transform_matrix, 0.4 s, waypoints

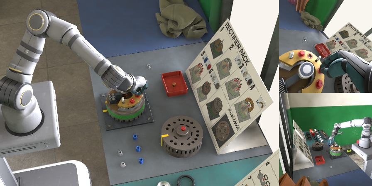R 490 -26 114, -4 13 -99, 94 33 1, 0, tips 13 37 103, 19 45 105, 5 44 104. Base. Camera 315 -1001 1279, 12 64 -76, 98 -21 -2
matrix: -0.330 0.943 -0.036 0.490 0.934 0.332 0.133 -0.026 0.137 0.011 -0.990 0.114; gripper: 0.000; thumb: 0.013 0.037 0.103; index: 0.019 0.045 0.105; middle: 0.005 0.044 0.104
base: 0.000 0.000 0.000

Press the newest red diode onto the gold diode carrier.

matrix: -0.331 0.943 -0.042 0.489 0.934 0.333 0.126 -0.025 0.133 0.002 -0.991 0.113; gripper: 0.005; thumb: 0.013 0.030 0.105; index: 0.020 0.049 0.106; middle: 0.005 0.049 0.106
